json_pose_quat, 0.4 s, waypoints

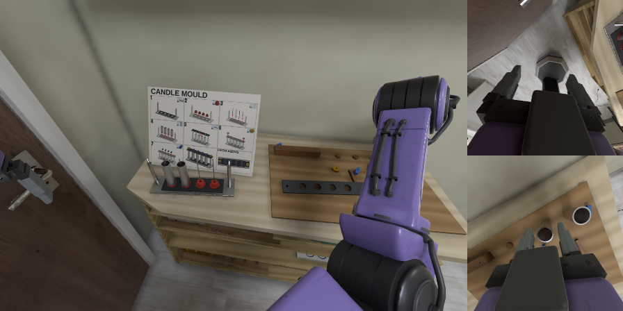R 273 -847 953, 18 -29 -94, -85 -52 0, 50. L 511 185 1106, 0 0 -100, 0 -100 0, 94. Base. Head -34 43. Camera 119 -47 1425, 60 -41 -69, -56 -83 0
{"right": {"position": [0.273, -0.847, 0.953], "rotation": [0.083, 0.860, -0.480, 0.151], "gripper": 0.050}, "left": {"position": [0.511, 0.185, 1.106], "rotation": [0.000, -1.000, 0.000, 0.000], "gripper": 0.094}, "base": [0.000, 0.000, 0.000], "head": [-0.595, 0.757]}

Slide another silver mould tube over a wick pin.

{"right": {"position": [0.272, -0.847, 0.944]}, "left": {"position": [0.511, 0.186, 1.106]}}
